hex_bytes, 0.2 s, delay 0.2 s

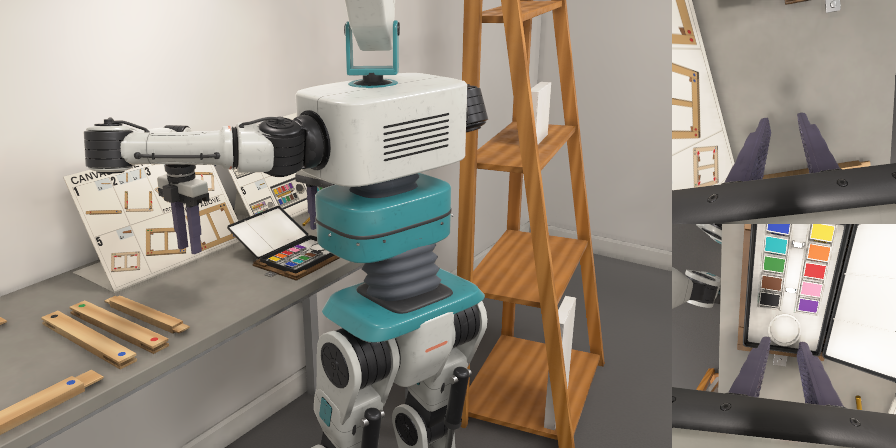R -63 678 1774, 0 100 0, -77 0 64, 38. L -370 637 1568, 0 100 0, 76 0 -65, 38. Base. Camera 745, -1 35 93, 100 4 0

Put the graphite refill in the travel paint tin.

5E19147CB800800800B3B800800800800800800B3A800800800
